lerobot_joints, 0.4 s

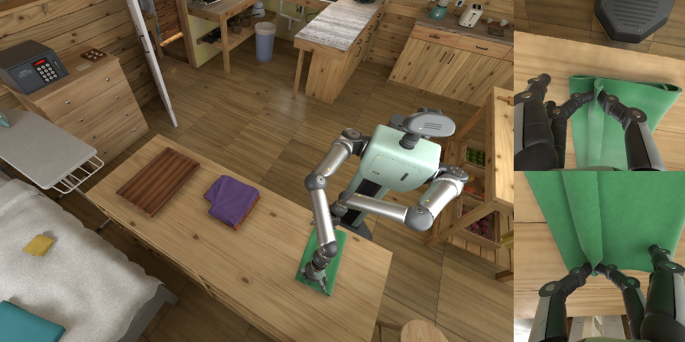R joints 93 14 -113 60 -65 8 45, 690 -131 41, 14 3 -99, -6 100 2, 0, tips 0 -19 144, 23 78 145, 0 -1 144, -23 86 142. L joints 100 -15 -112 92 -63 8 111, 381 -160 41, 0 -5 -100, -6 100 -5, 1, tips 0 5 145, 23 -77 145, 0 -14 146, -23 -77 145. Torso joints 724. Base. Camera 1085 -239 1312, -53 -29 -80, -50 87 2
{"right_j1.pos": 93.1, "right_j2.pos": 14.5, "right_j3.pos": -112.6, "right_j4.pos": 60.2, "right_j5.pos": -65.1, "right_j6.pos": 8.1, "right_j7.pos": 45.4, "right_grip.pos": 0, "right_thumb_x.pos": 0.0, "right_thumb_y.pos": -19.3, "right_thumb_z.pos": 144.0, "right_index_x.pos": 23.0, "right_index_y.pos": 78.1, "right_index_z.pos": 145.2, "right_middle_x.pos": 0.0, "right_middle_y.pos": -1.2, "right_middle_z.pos": 144.4, "right_ring_x.pos": -23.0, "right_ring_y.pos": 86.2, "right_ring_z.pos": 141.7, "left_j1.pos": 99.8, "left_j2.pos": -15.0, "left_j3.pos": -111.7, "left_j4.pos": 91.9, "left_j5.pos": -62.8, "left_j6.pos": 7.8, "left_j7.pos": 110.7, "left_grip.pos": 1, "left_thumb_x.pos": 0.0, "left_thumb_y.pos": 4.6, "left_thumb_z.pos": 144.6, "left_index_x.pos": 23.0, "left_index_y.pos": -77.5, "left_index_z.pos": 145.0, "left_middle_x.pos": 0.0, "left_middle_y.pos": -14.1, "left_middle_z.pos": 145.5, "left_ring_x.pos": -23.0, "left_ring_y.pos": -77.4, "left_ring_z.pos": 145.1, "t1.pos": 723.8, "forward.pos": 0.0, "left.pos": 0.0, "turn_left.pos": 0.0}

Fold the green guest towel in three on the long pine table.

{"right_j1.pos": 93.1, "right_j2.pos": 14.5, "right_j3.pos": -112.6, "right_j4.pos": 60.2, "right_j5.pos": -65.1, "right_j6.pos": 8.1, "right_j7.pos": 45.4, "right_grip.pos": 4, "right_thumb_x.pos": 0.0, "right_thumb_y.pos": -15.4, "right_thumb_z.pos": 144.6, "right_index_x.pos": 23.0, "right_index_y.pos": 97.7, "right_index_z.pos": 133.4, "right_middle_x.pos": 0.0, "right_middle_y.pos": 12.6, "right_middle_z.pos": 146.1, "right_ring_x.pos": -23.0, "right_ring_y.pos": 98.4, "right_ring_z.pos": 132.6, "left_j1.pos": 99.8, "left_j2.pos": -15.0, "left_j3.pos": -111.7, "left_j4.pos": 91.9, "left_j5.pos": -62.8, "left_j6.pos": 7.8, "left_j7.pos": 110.7, "left_grip.pos": 3, "left_thumb_x.pos": 0.0, "left_thumb_y.pos": 14.5, "left_thumb_z.pos": 144.7, "left_index_x.pos": 23.0, "left_index_y.pos": -98.9, "left_index_z.pos": 131.9, "left_middle_x.pos": 0.0, "left_middle_y.pos": -12.9, "left_middle_z.pos": 146.1, "left_ring_x.pos": -23.0, "left_ring_y.pos": -98.8, "left_ring_z.pos": 132.0, "t1.pos": 723.8, "forward.pos": 0.0, "left.pos": -0.1, "turn_left.pos": 0.0}
